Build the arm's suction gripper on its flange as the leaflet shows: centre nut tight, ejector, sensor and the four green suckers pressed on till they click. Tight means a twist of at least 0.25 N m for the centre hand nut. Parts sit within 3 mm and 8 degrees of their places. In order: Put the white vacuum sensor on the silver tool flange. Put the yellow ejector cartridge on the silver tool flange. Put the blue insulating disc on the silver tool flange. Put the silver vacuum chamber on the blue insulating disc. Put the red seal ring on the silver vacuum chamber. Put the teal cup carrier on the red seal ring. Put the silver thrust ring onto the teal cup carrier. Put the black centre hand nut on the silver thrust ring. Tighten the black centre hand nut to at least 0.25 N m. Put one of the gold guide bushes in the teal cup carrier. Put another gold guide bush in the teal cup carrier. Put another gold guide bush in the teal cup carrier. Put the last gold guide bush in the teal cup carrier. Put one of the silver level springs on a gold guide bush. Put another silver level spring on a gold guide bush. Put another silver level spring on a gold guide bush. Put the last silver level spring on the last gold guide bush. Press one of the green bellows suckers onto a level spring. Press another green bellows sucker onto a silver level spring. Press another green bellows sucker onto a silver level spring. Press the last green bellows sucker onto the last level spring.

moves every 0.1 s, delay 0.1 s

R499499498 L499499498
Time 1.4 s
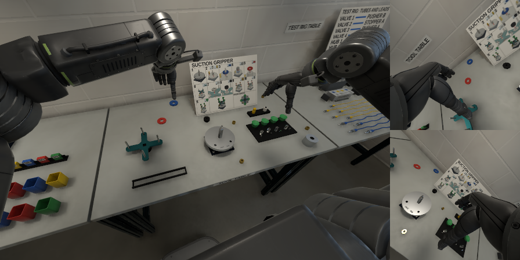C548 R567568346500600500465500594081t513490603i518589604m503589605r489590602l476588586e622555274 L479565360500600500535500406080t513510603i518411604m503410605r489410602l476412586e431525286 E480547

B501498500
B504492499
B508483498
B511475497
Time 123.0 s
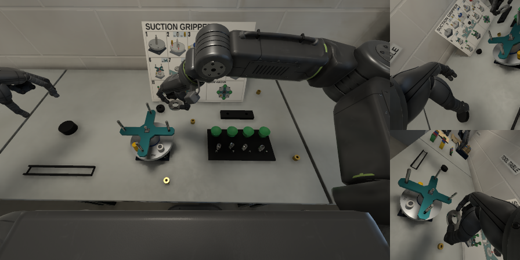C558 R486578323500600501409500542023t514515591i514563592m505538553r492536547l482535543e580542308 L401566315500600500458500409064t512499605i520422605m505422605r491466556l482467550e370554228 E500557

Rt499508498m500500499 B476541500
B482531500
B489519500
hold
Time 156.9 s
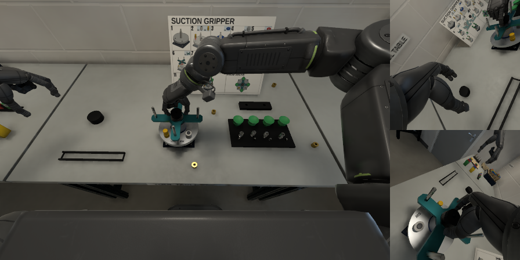C558 R486588325502600501403502476029t512511605i513568606m506537558r492534551l482533546e576539311 L401566315500600500458500409064t512499605i520422605m505422605r491466556l482467550e372554230 E500557

R500498497498468502500m500499504r500500502
hold
Rr500500502l500500501
Rr500500502l500500501
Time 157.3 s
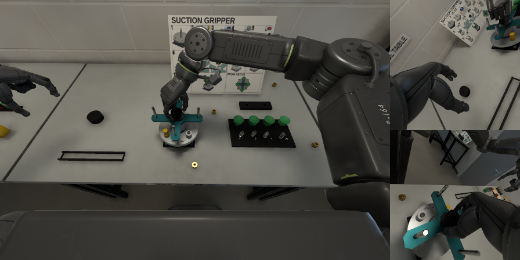C558 R486587324500600500418500443028t513512605i513567606m506536562r492534554l482533549e572542312 L401566315500600500458500409064t512499605i520422605m505422605r491466556l482467550e373554230 E500557

hold
Rt500505500i500495500
R501500499501501500500
R501500499501502500500t500505500i500494500
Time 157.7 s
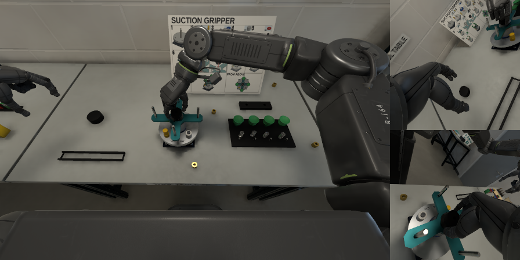C558 R486588324500600500418500443023t513515605i513564606m506536562r492534555l482532550e572542312 L401566315500600500458500409064t512499605i520422605m505422605r491466556l482467550e372554230 E500557

R501500499500503500500t500505500i500499500
R501499499500510500500t500502500
R501500500500527500500t500505499i501493499
R501500499501546500500t501510497i502487497m500500498r500500498l500501498e525476490
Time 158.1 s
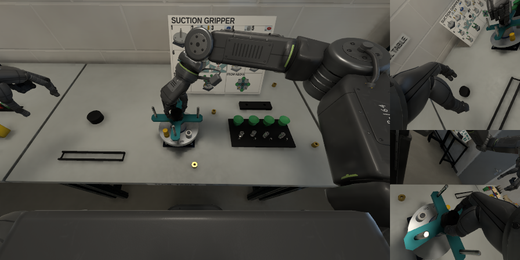C558 R486588324501600500412500452021t512517605i513563606m506536562r492534555l482533550e574541312 L401566315500600500458500409064t512499605i520422605m505422605r491466556l482467550e372554230 E500557

R501499499501559501500t502515497i502482496m500500497l501500498
R502499499501565501500t502514497r500500497l501500498e514444484
R502498498500565502500m500500497l501500498
R502499498500563502500i501484496m500500497r500500498e493459490
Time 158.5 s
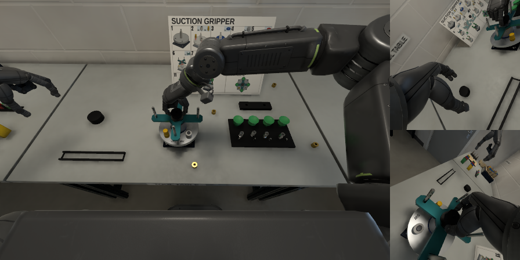C558 R486588325502600501402502519019t513518604i513562605m506536559r492534553l483533547e579527308 L401566315500600500458500409064t512499605i520422605m505422605r491466556l482467550e372554230 E500557

R501499498501564502500r500500498l500500498
R501498499502563502500m500500497r500500498l500500498
R501497500502548503500
Rm500500497r500500498l500501498
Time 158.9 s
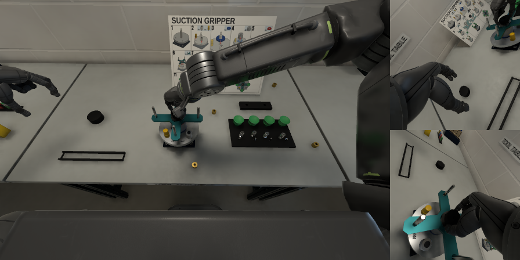C558 R486588324501600499434501575019t513518604i512562605m506536555r492533550l482533545e574520307 L401566315500600500458500409064t512499605i520422605m505422605r491466556l482467550e373554230 E500557

R501498500502512501500
hold
Rm500501499r500501499l500501499
hold
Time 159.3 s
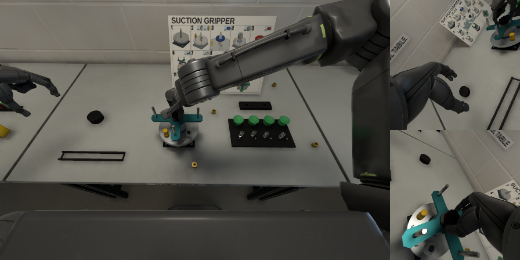C558 R486588324500600500442500581019t513517604i512562605m506537553r492534549l482534544e572520307 L401566315500600500458500409064t512499605i520422605m505422605r491466556l482467550e372554230 E500557

hold
R501499499500498500500t500507499i501492499
R501499499500493500500t500501500i500501500m500499500r500499500
R501499499500475500500t500499500
R502499498499457500500t500499500i500502500
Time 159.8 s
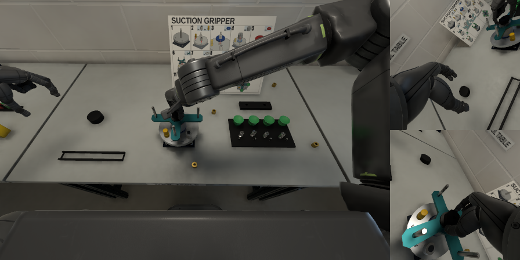C558 R486588325501600500438500579021t513516605i512563605m506537553r492534548l482535543e574520307 L401566315500600500458500409064t512499605i520422605m505422605r491466556l482467550e373554230 E500557

R502500499499444500500t500498500i500502500
R501499499500439501500t500497500i500502500
R500498500500436502500t500496500i501502500
R500498500500433503500
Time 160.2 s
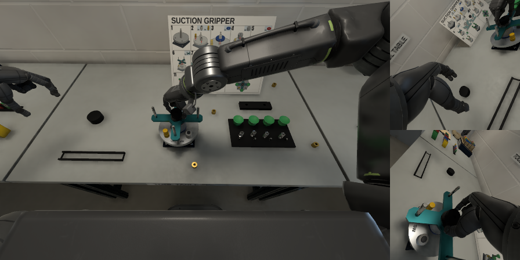C558 R486588324503600500405503531025t513514605i512566605m506536553r492533548l482535543e579527307 L401566315500600500458500409064t512499605i520422605m505422605r491466556l482467550e372554230 E500557

R500498499499431503500i500501500m500500502r500500501l500500501
R500499498498432503500m500500505r500500502l500499503e473542515
R500499498498447503500r500501504
R500498497t499500500m500500505r500500503l500499504
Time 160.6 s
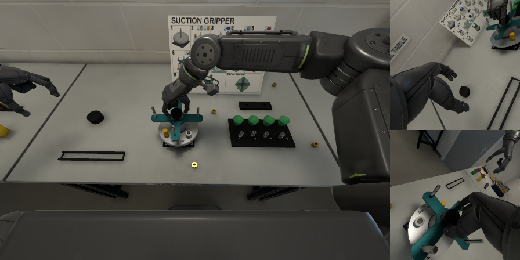C558 R486588325501600501409501459028t513512605i512568605m506536556r492533550l482534545e574541311 L401566315500600500458500409064t512499605i520422605m505422605r491466556l482467550e372554230 E500557

R500499497499486501500m500500505r500499503
Rr500500502l500500502
Rr500500502l500500501
Rr499501502l501499502
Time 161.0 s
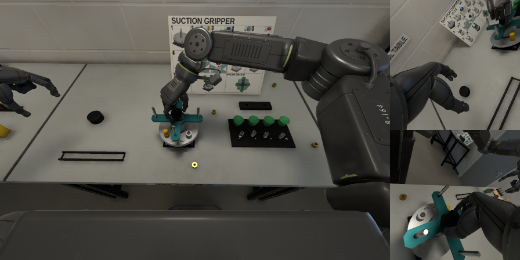C558 R486588324500600500418499442028t512512605i512568605m506536562r492533553l482533548e572542312 L401566315500600500458500409064t512499605i520422605m505422605r491466556l482467550e372554230 E500557

Rt500505500i500495500
R501499499500501500500
R501499499500502500500t500505500i500495500r500500501
R502499499501503500500t500504500i500494500
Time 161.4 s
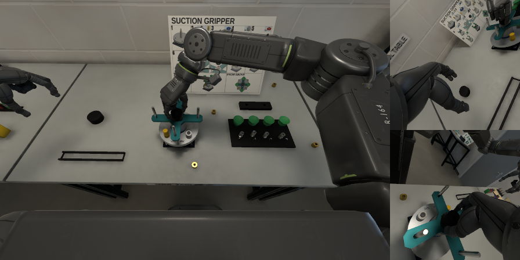C558 R486588324500600500418500443022t512515605i512563605m506536562r491534555l482532550e572542312 L401566315500600500458500409064t512499605i520422605m505422605r491466556l482467550e372554230 E500557

R502499499501510500500t500501500i500497500
R501500499501528500500t501507499i501492499m500500499r500500499l500501499
R501500500500546500500t502513497i502486497m500500497r500500497l500500498e524476490
R501500500500559500500t502515497i502484496
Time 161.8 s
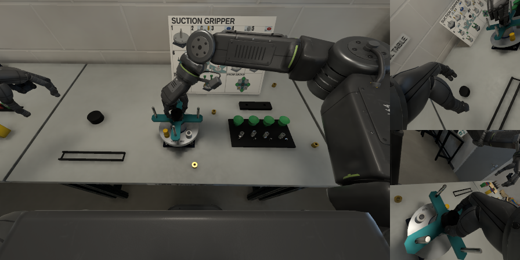C558 R486588325501600501406501465020t512517604i513562606m506536561r492534554l482533549e576539311 L401566315500600500458500409064t512499605i520422605m505422605r491466556l482467550e373554230 E500557

R502499499500565501500t502516497i502483496m500500497l501500498
R501499498500565502500t501515497m500500497r500500498l501500498
R502499498501563502500r500500498e493458490
R501499498501564502500m500500497r500500498l500500498
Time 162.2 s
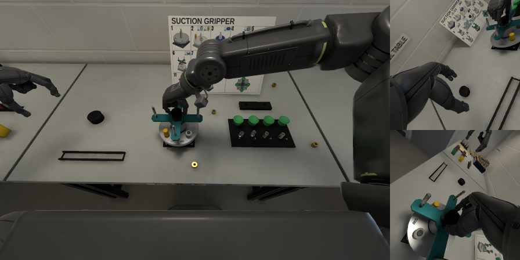C558 R486588325502600500406502535019t513518604i513562605m506536557r492533552l483533547e578523307 L401566315500600500458500409064t512499605i520422605m505422605r491466556l482467550e373554230 E500557

R501499499502563502500
R501498500502548503500t502514497m500500497r500500498l500500498
hold
hold
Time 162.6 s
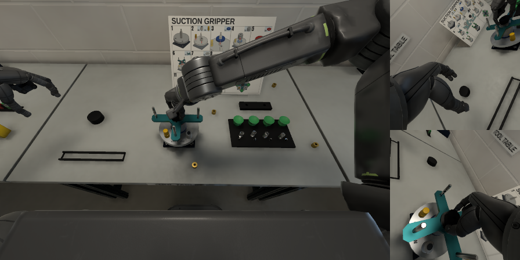C558 R486588324500600500439500579019t513518605i513562606m506536554r492533550l482533545e573520307 L401566315500600500458500409064t512499605i520422605m505422605r491466556l482467550e373554230 E500557

R501499500501504500500m500501499r500501498l500501499
hold
hold
hold
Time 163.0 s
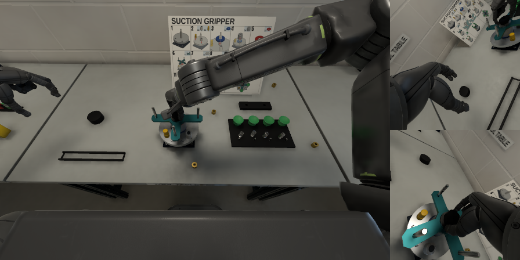C558 R486588325500600500442500581020t513517605i513562606m506537553r492534548l482534544e572520307 L401566315500600500458500409064t512499605i520422605m505422605r491466556l482467550e372554230 E500557

R501499499500499500500t501508499i500492499
R501499499500493500500t500501500i500501500
R501499499500475500500t500499500
R502500499499456500500t500499500i500502500
R502500499500444500500t500498500
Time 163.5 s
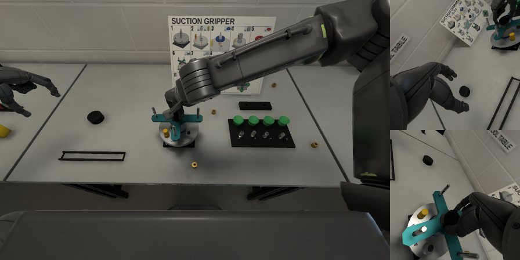C558 R486588324501600500431501572022t513516605i513564606m506537553r492534548l482534544e575521307 L401566315500600500458500409064t512499605i520422605m505422605r491466556l482467550e373554230 E500557

R501499499500439501500t500497500i501502500
R500498500500436502500t500495500i501503500m500499504r500500503l500499502
R500498500500434502500i500503500m500499506r500499503l500499504
R500498499499431502500t500498500i499501500m500499507r500499503
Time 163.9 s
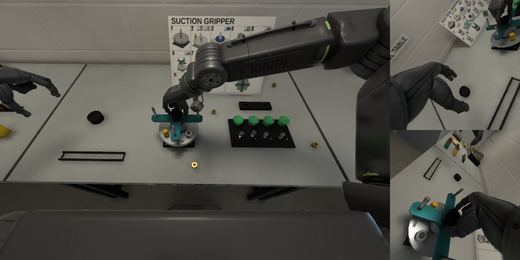C558 R486589325503600500401503513027t513512605i514567606m506537555r492534549l482533545e579531308 L401566315500600500458500409064t512499605i520422605m505422605r491466556l482467550e372554230 E500557

R500499498498432503500m500500505r500500504e474546515
R500498497498447503500m500500503l500500501
R500498497498468503500m499501502r500501503l500500501
Rr500500502l500500501
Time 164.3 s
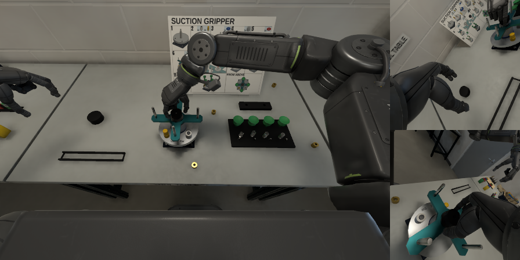C558 R486588324500600500414500448028t513511605i513568606m506536561r492533554l482533548e573542312 L401566315500600500458500409064t512499605i520422605m505422605r491466556l482467550e372554229 E500557

Rm500500501l501500502
hold
hold
hold
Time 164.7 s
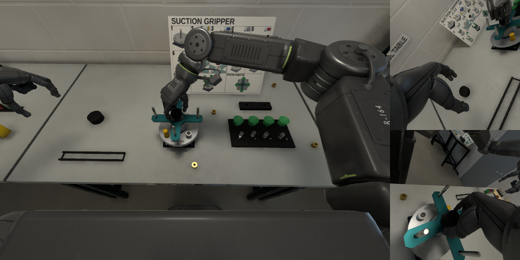C558 R486588324499600500418499442028t513511605i513568606m505536562r492533555l483533550e572543312 L401566315500600500458500409064t512499605i520422605m505422605r491466556l482467550e372554230 E500557

hold
hold
R501501499
hold
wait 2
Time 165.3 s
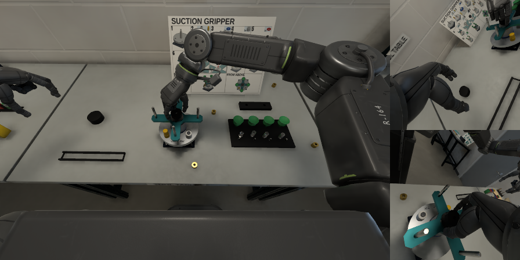C558 R486589324499600500418499442028t513511605i513568606m505536562r492533555l483533550e572543312 L401566315500600500458500409064t512499605i520422605m505422605r491466556l482467550e372554230 E500557

hold
R501499499501501500500t500505500i500496500
R501499499501502500500
R501499499500503500500t500505500i500495500
R501500499500506500500t500505500i500494500
R501500499500522500500t500502500i500493500e512490496
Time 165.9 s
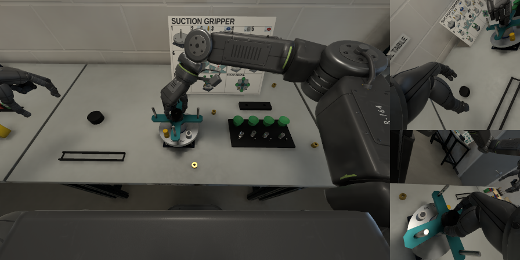C558 R486589324499600500417500444022t513515605i513564606m505536562r492533555l483533550e573543312 L401566315500600500458500409064t512499605i520422605m505422605r491466556l482467550e372554230 E500557

R502500499500540499500t500505499i500494499
R502500499500556500500t501511497i501489497m500500498r500500498l500500498e524462487
R502499499501564501500t502516496i502484496m500500497
R501499499501565502500r500500497
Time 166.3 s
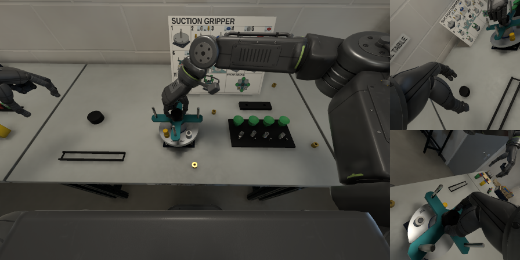C558 R486589325502600500401502485020t513517604i513563605m506536561r492533554l482533549e579532309 L401566315500600500458500409064t512499605i520422605m505422605r491466556l482467550e372554230 E500557

R501499498500564502500t501513497m500500497l501500498
R501499498500564502500m500500497r500500498
R501498499501565502500r500500498l500500498
R501498500502553502500m500500497r500500498l500500498
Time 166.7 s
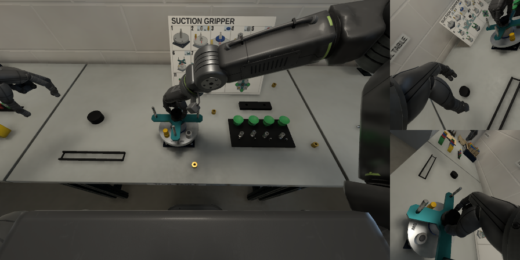C558 R486589324502600499416502554019t512518604i513563606m506536557r492533552l483533547e575518306 L401566315500600500458500409064t512499605i520422605m505422605r491466556l482467550e373554230 E500557

R501498500503533502500
R501498500502516502500m500500497r500500498l500500498
hold
hold
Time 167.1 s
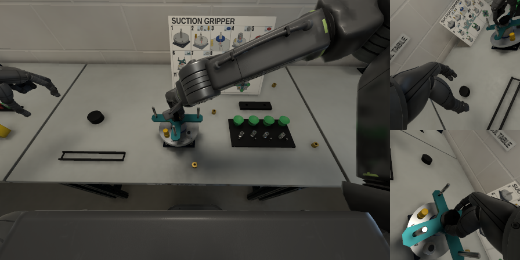C558 R486589325500600500442500581020t513517604i514562606m506536554r492533549l482533544e571517306 L401566315500600500458500409064t512499605i520422605m505422605r491466556l482467550e373554230 E500557

Rt502515497m500501499r499501499l500501499
hold
R501498499500499500500t501510498i500490498
R501499499500497500500t500502500i500498500m500499500r501499500l500499500
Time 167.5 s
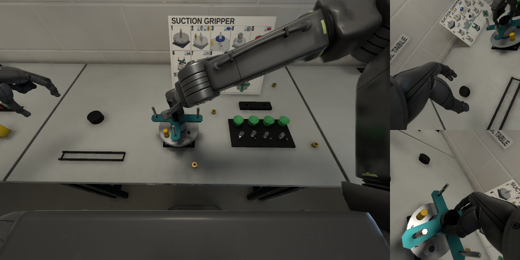C558 R486589325500600500442500582020t513517604i514562606m506537553r492534548l482534543e571517306 L401566315500600500458500409064t512499605i520422605m505422605r491466556l482467550e372554230 E500557

R501499499500490500500t500499500i500501500m500499501e504498498
R501499499500472499500t500499500i501502500
R502500498499454499500t499498500i500502500
R502499499500444500500t499498500i500502500
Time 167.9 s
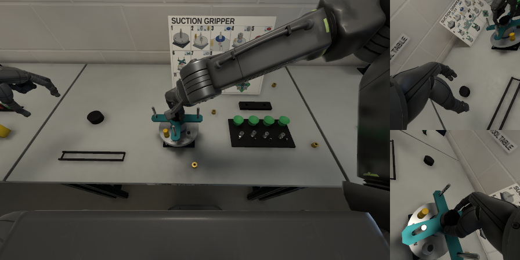C558 R486589325501600500429501570023t513515604i514564606m506536554r493533548l482533543e574517305 L401566315500600500458500409064t512499605i520422605m505422605r491466556l482467550e373554230 E500557

R501499500500441502500t500497500i500503500e522534506
R500498500500439502500
R500499500499436502500t500498500m500500501r500500501l500500501
R501499499499433502500m500500504r499500503l500500503
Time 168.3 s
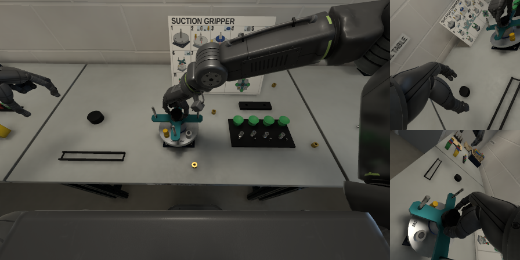C558 R486589325502600501401502513027t513512604i514567606m506536554r493533548l482533543e579529308 L401566315500600500458500409064t512499605i520422605m505422605r491466556l482467550e372554230 E500557

R501499498498432502500i499500500m500500505r499501505l500500505e474547516
R500498497498447503500m500500505
R500498497m500500504
R501499497499486502500m500500503r500500502l501500501
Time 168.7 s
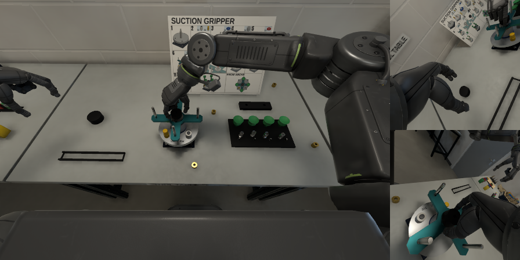C558 R486589325500600500414501448028t513512604i513567606m506536559r492534553l482533548e573541312 L401566315500600500458500409064t512499605i520422605m505422605r491466556l482467550e372554230 E500557

Rl501500501
Rr500500502l500500501
R501499499m500500501l500500501
hold
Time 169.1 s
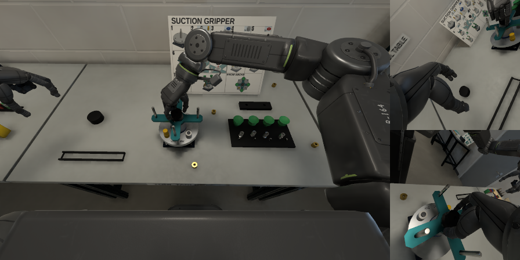C558 R486589324499600500418499442028t513512604i513567606m506536562r492534555l482533549e572542312 L401566315500600500458500409064t512499605i520422605m505422605r491466556l482467550e372554230 E500557

Rt500505500i500495500
R501500499500501499500
R501500499500502500500t500505500i500495500
R501500499501503500500t500504500i500498500
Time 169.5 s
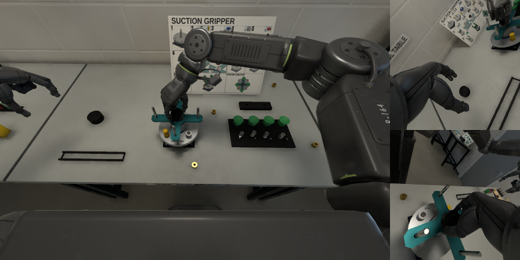C558 R486589324500600499418499443022t513515605i513564606m506536562r492534556l482532550e572542312 L401566315500600500458500409064t512499605i520422605m505422605r491466556l482467550e372554230 E500557

R501499499501510500500t500501500i500497499e506494498
R501500499501528500500t500507499i501491498m500500499r500500499l500500499
R501500500500546500500t501512498i501485497m500500497r500500497l500500498e523470489
R501499500500558500500t501515497i501484497l501500498
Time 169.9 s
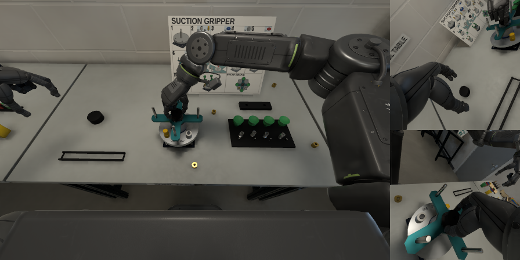C558 R486589325501600501406501465020t513517604i513562605m506536561r492534554l482533549e576538311 L401566315500600500458500409064t512499605i520422605m505422605r491466556l482467550e373554230 E500557

R502499500500563501500i501484497m500500497l501500498
R502499499500561502500m500500497r500500498l501501498
R502499498500559502500r500500498e488448485
R502499498500560502500m500500497r500500498l500500498
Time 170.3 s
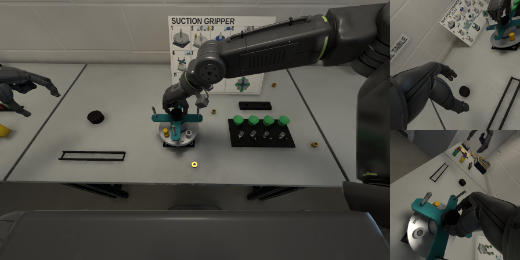C558 R486589325502600500405502532020t513517604i512562605m506536557r492534552l483533546e577519306 L401566315500600500458500409064t512499605i520422605m505422605r491466556l482467550e373554230 E500557

R501499499501563502500
R501498500502552502500i502483496m500500497r500500498l500500498
R501498500503533502500
hold
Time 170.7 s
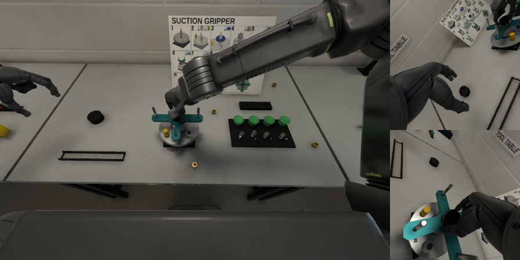C558 R486589324500600499438501578019t513518604i513562605m506536554r492534550l482533544e571514305 L401566315500600500458500409064t512499605i520422605m505422605r491466556l482467550e373554230 E500557

Rm500501499r500501498l500501499
hold
hold
hold
R501499500500499500500t500509498i501489498
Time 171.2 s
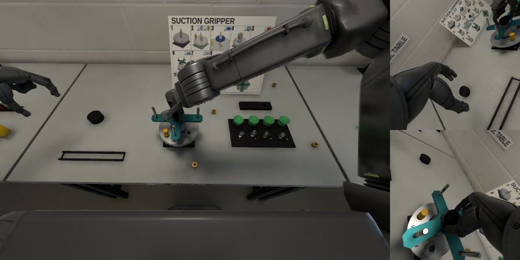C558 R486589324500600500442500581020t513517604i513562605m506537553r492534548l482534543e570514305 L401566315500600500458500409064t512499605i520422605m505422605r491466556l482467550e373554230 E500557

R501499500500494500500t500502500i500498500
R502500499500476500500t500499500i500501500
R502500498499456499500t500499500i500502500
R502500499499445500500t499498500i500502500
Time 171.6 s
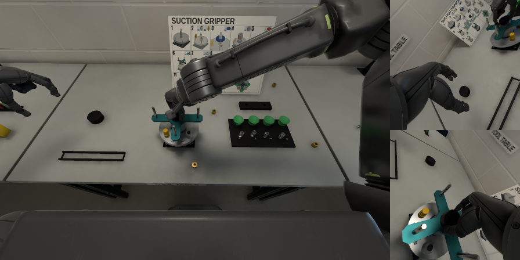C558 R486589324501600500426501567023t513516605i512564605m506537553r492534548l482534543e573515305 L401566315500600500458500409064t512499605i520422605m505422605r491466556l482467550e373554230 E500557

R501498500500442501500t500497500i500502500e522529505
R500498500500440502500t500496500i501502500
R500498500500436502500i501502500
R500499499499433502500i500501500m500499503r500500502l500500501
